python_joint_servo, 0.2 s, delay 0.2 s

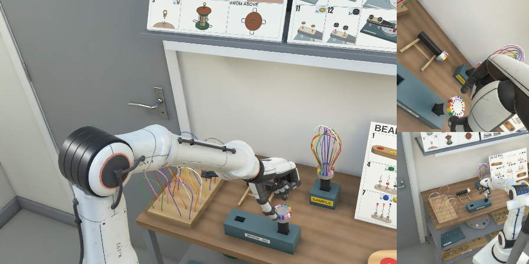R joints 32 2 128 -29 12 2, 500 -301 132, -9 -27 -96, 94 -33 1, 36, tips 21 27 176, 21 107 178, 9 62 104, -14 57 93, -30 56 83. Torso joints 556. Base. Camera -477 -362 1098, 79 21 -57, 15 -98 -14
arm.servo_j([0.565, 0.036, 2.241, -0.499, 0.210, 0.034])
arm.gripper.move(0.036)
arm.move_thumb(0.021, 0.027, 0.176)
arm.move_index(0.021, 0.107, 0.178)
arm.move_middle(0.009, 0.062, 0.104)
arm.move_ring(-0.014, 0.057, 0.093)
arm.move_little(-0.030, 0.056, 0.083)
torso.move(0.556)
base.move(0.000, 0.000, 0.000)

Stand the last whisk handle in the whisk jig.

arm.servo_j([0.550, 0.142, 2.074, -0.112, 0.290, -0.312])
arm.move_thumb(0.021, 0.028, 0.176)
arm.move_index(0.021, 0.106, 0.178)
arm.move_middle(0.009, 0.062, 0.105)
arm.move_little(-0.030, 0.055, 0.085)
